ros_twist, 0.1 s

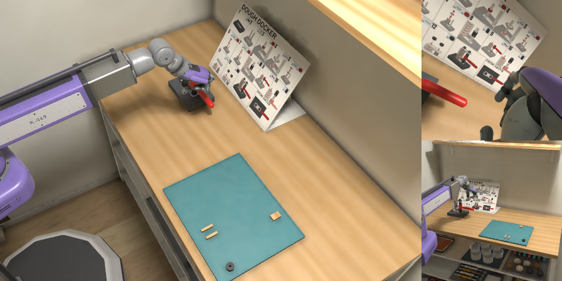R 714 -205 191, 0 -1 -100, 89 -45 0, 20, tips 16 21 105, 17 75 105, 6 36 87, -9 31 78, -18 33 71. Base. Camera 27 -942 1172, 45 44 -78, 70 -71 0

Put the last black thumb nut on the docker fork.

twist: {linear: {x: -0.101, y: -0.151, z: -0.038}, angular: {x: 0.02, y: -0.02, z: -0.22}}
gripper: {position: 0.019}
thumb: {thumb_x: 0.000, thumb_y: 0.000, thumb_z: 0.000}
index: {index_x: 0.001, index_y: 0.011, index_z: 0.006}
middle: {middle_x: 0.000, middle_y: 0.005, middle_z: 0.009}
ring: {ring_x: 0.000, ring_y: 0.000, ring_z: 0.000}
little: {little_x: 0.010, little_y: -0.001, little_z: -0.002}
cmd_vel: {linear: {x: 0.000, y: 0.000}, angular: {z: 0.00}}
